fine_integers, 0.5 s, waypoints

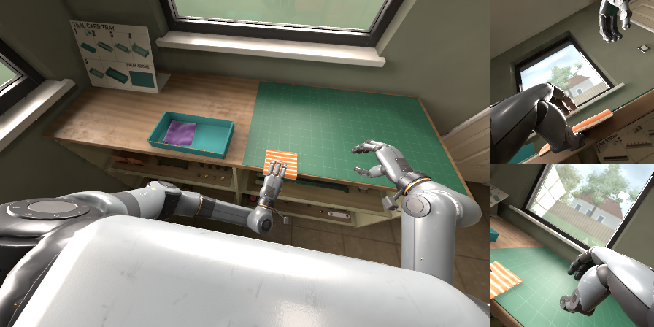R 446 -299 971, 45 26 -85, 85 16 50, 41, tips 17 18 123, 26 76 125, 6 76 125, -15 76 121. L 447 -78 821, 90 -20 -38, -39 0 -92, 47, tips 17 -15 124, 26 -78 125, 6 -78 125, -15 -78 121. Base. Head 10 60. Camera 115 12 1421, 49 9 -87, 17 -98 0
44603,-29889,97115,17705,22271,7416,4145,1659,1770,12340,2616,7574,12470,560,7557,12479,-1516,7570,12092,44733,-7816,82067,-14337,16349,-11730,4673,1685,-1516,12350,2640,-7835,12507,560,-7844,12455,-1542,-7849,12067,0,0,0,1748,10481

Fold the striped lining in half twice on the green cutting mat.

44616,-29884,97122,17707,22273,7413,4121,1668,1808,12341,2608,7587,12470,560,7513,12475,-1481,7528,12087,44906,-7785,82689,-14345,16342,-11717,4697,1694,-1493,12350,2647,-7853,12509,560,-7849,12451,-1557,-7908,12063,4,-1,2,1722,10464
